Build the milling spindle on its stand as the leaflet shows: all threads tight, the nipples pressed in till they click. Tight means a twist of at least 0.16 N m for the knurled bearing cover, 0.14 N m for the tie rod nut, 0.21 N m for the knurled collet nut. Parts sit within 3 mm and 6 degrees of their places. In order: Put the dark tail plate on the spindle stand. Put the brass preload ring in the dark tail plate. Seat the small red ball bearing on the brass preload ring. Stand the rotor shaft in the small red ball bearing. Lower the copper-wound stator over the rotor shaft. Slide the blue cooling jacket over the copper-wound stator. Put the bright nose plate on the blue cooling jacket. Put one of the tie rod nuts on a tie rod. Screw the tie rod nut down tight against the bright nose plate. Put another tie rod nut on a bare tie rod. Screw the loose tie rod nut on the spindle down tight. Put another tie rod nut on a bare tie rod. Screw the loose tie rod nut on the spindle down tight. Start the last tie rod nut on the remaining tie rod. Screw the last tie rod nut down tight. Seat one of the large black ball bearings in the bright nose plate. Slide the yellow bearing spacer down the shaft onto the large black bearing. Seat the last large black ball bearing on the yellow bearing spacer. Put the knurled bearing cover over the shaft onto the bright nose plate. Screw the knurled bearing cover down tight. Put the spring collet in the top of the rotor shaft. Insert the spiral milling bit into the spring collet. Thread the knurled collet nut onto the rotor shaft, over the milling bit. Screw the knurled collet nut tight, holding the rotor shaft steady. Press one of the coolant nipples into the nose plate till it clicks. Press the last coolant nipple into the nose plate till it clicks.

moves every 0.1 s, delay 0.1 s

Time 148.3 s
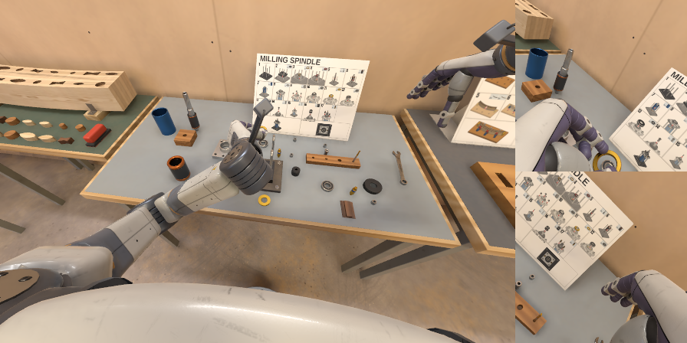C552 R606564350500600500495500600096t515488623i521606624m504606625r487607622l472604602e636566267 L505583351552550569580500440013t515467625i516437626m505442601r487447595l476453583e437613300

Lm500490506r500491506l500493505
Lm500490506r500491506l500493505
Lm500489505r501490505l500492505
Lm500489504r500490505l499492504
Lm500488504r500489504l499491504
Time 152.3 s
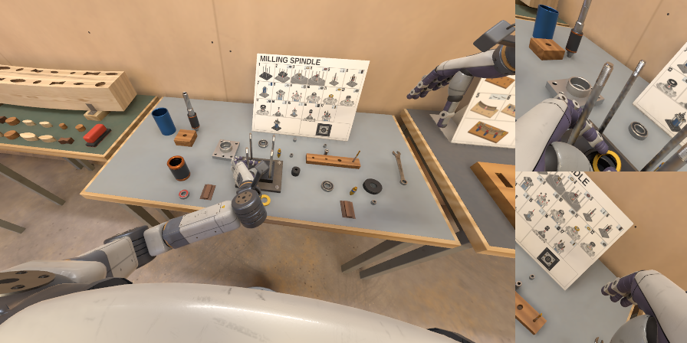C552 R606564350500600500495500600096t515488623i521606624m504606625r487607622l472604602e636566267 L505622351552550569580500440047t515468625i516437626m504375615r485384609l469403598e424622282

L499503499
L499506498
L499507498
L500506499
L500504500
Lm500495499r500496500l497490495
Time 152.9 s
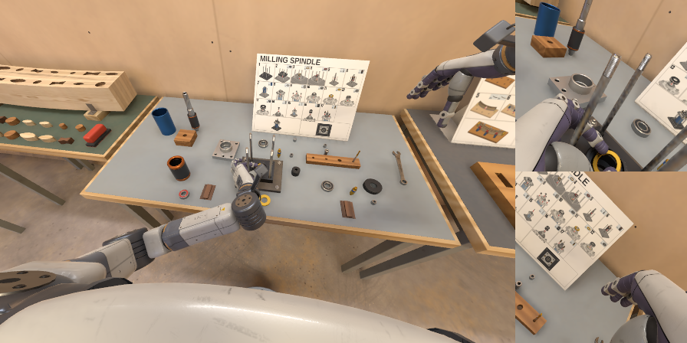C552 R606564350500600500495500600096t515488623i521606624m504606625r487607622l472604602e636566267 L505624351552550569580500440047t515468625i516437626m504375615r485384609l469403598e423623281

hold
Lm500495499r500496500l495490495
Lt499508500i499495500m500496499r500496500l494491495
Lt499516499i499492500m500496499r499496499l493494497
Lt499515498m500496499r499495499l495497499
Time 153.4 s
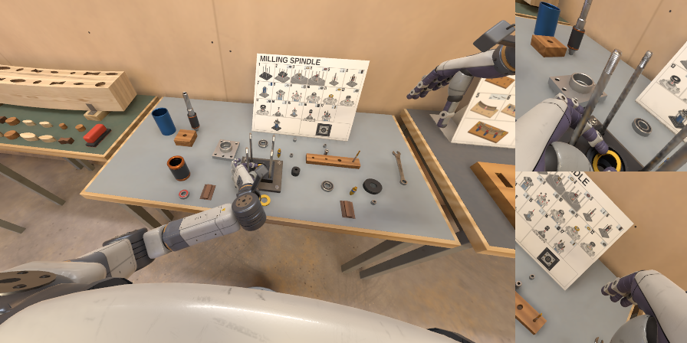C552 R606564350500600500495500600096t515488623i521606624m504606625r487607622l472604602e636566267 L505625351552550569580500440051t515469625i515436625m504369613r485378609l466391592e423623281

Lt499518498i498490500m500496499r499495499l500500502
Lt500522499i498488501m500496499r500496499l503500502
Lm500496499r500496498l503499501
Lt500511502i499494502m500496499r500495498l501497499
Lt501508502i499500501m500496498
